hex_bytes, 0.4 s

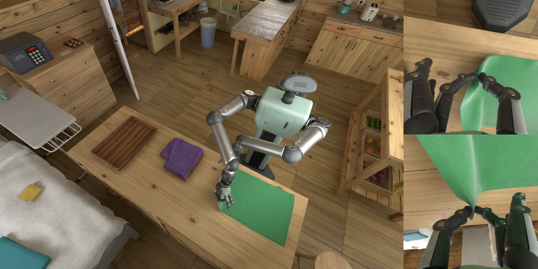R 137 1199 393, -14 95 -27, 86 -2 -51, 0, tips 0 -6 145, 23 85 143, 0 11 146, -23 78 145. L 233 1235 664, -7 100 4, 89 8 -44, 1, tips 0 22 143, 23 -78 145, 0 4 143, -23 -78 145. Base. Camera 1312, 2 80 60, 100 -2 0

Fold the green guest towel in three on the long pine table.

800800800800800800FFF80080080080080080080080080080080080087A92E6A185D8098CDFFF800800800800800800800800800800800800800800800
